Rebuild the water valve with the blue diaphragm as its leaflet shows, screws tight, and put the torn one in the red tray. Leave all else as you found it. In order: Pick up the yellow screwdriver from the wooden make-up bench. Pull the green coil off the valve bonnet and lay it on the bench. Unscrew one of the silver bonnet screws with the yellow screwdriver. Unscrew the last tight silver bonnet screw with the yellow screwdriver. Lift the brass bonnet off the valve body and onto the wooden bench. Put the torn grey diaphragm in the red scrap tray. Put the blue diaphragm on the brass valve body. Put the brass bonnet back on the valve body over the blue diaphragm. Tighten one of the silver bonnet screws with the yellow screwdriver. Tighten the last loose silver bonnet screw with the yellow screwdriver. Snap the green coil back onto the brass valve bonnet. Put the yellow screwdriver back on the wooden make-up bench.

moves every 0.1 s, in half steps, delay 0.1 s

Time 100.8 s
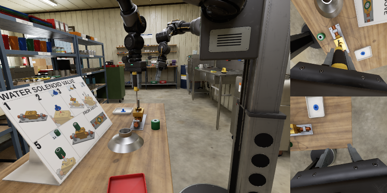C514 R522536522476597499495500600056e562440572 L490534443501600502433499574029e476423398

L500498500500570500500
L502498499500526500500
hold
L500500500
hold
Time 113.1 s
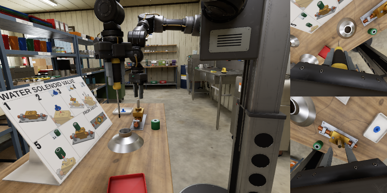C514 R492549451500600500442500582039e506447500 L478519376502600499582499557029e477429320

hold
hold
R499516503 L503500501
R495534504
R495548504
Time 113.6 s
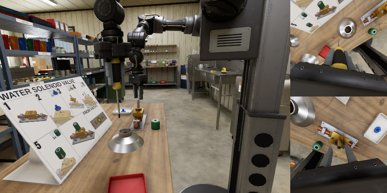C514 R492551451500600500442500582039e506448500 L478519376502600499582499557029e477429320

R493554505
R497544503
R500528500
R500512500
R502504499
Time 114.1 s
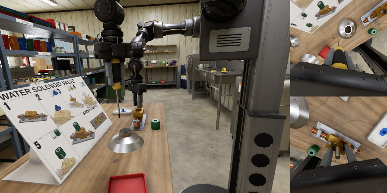C514 R490562452500600500442500582039e505457499 L478519376502600499582499557029e477429320

hold
hold
R500500500500500500462
hold
hold
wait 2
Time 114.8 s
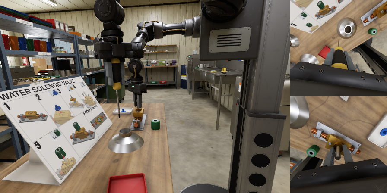C514 R490562451500600500442500582019e505457499 L478519376502600499582499557029e477429320

hold
hold
hold
R500494500
R500488500
R500484500
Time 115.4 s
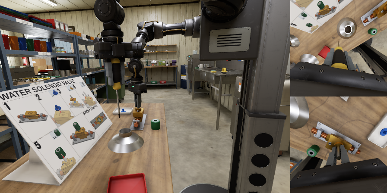C514 R490562451500600500442500582014e505457499 L478519376502600499582499557029e477429320

R501484502
R500488500
hold
R500496500
hold
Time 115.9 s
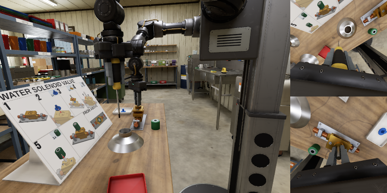C514 R491559451500600500442500582014e505455500 L478519377502600499582499557029e477429320

hold
hold
R500478500
R500460504e502464506
R510452530e508456531
R520458561e515460559
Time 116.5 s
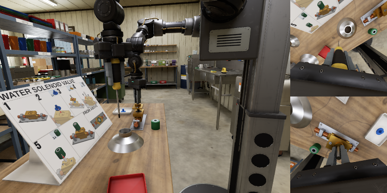C514 R490555452500600500442500582014e506452500 L478519376502600499582499557029e477429320

R528474586e523470584
R531490600e528484592
R534498603e534492590
R534500601e539492592
R531506595e542498582
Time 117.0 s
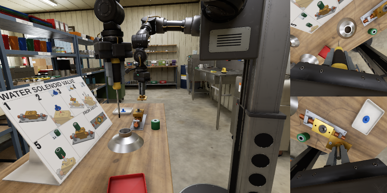C514 R497549474500600500442500582014e512445522 L478519377502600499582499557029e477429320

R530516591e542506578
R523548568e527534552
R514578540e516574535
R507594519e507596517 Le500502500
R502584506
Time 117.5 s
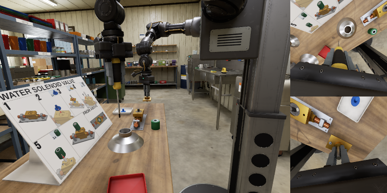C514 R504560494500600500442500582014e521453539 L478519377501600499582499557029e477429320

R500564500
R501546497
R499524498
R500514500
R500510500
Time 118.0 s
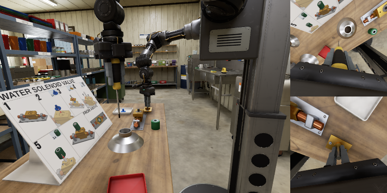C514 R504576494500600500442500582014e521467539 L478519376502600499582499557029e477429320

R500510500
hold
hold
R500502500500500500521
hold
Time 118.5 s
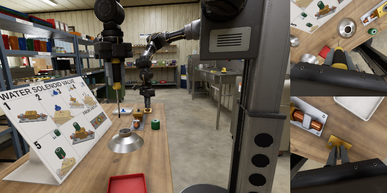C514 R504577495500600500442500582014e521469538 L478519376502600499582499557029e477429320

hold
hold
hold
hold
R503478501
R503454501
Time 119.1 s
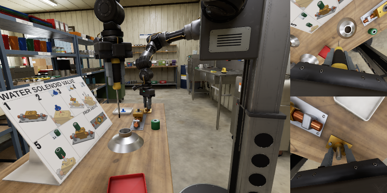C514 R504577495500600500442500582035e521469538 L478519376502600499582499557029e477429320

R499426498e499440507
R496412489e493426499
R486422460
R477446427
R471472406
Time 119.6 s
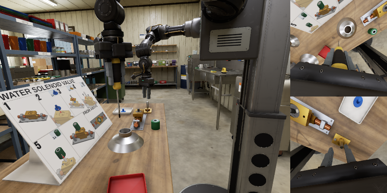C514 R502559489500600500442500582035e520455538 L478519377502600499582499557029e477429320

R470492398
R468500392e456504401
R468502399
R471502406
R476504419500502500500
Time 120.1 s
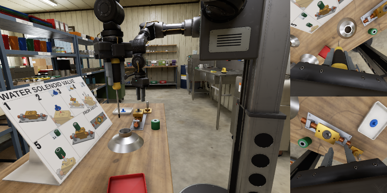C514 R494557462500600500442500582035e509455514 L478519376502600499582499557029e477429320

R484512444
R492518469
R497512488
L501498502
R500500500
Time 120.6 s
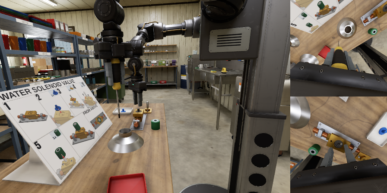C514 R491559451501600501443500582035e506459501 L478519376502600499582499557029e477429320

hold
hold
hold
hold
R500518500
R500536500
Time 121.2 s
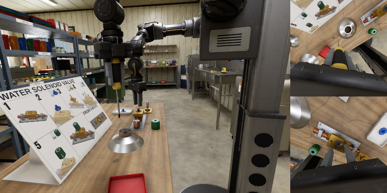C514 R491559451500600500443500582035e506459501 L478519376502600499582499557029e477429320

R500540500
R498532501498500501500
R500518500e499510498
Re499498498
hold
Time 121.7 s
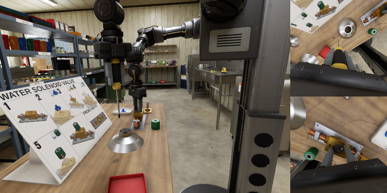C514 R490568451500600500443500582035e506465500 L478519376502600499582499557029e477429320

hold
R500500500500500500465
hold
hold
hold
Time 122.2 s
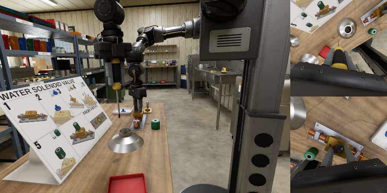C514 R490568451500600500443501582031e506464500 L478519376502600499582499557029e477429320

hold
hold
hold
hold
R501490502
R498478501
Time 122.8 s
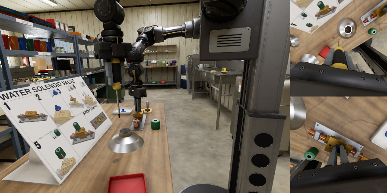C514 R490567451500600500443501582010e506464500 L478519376502600499582499557029e477429320

R483466496
R461462490
R432472480
R412484475
R412490473
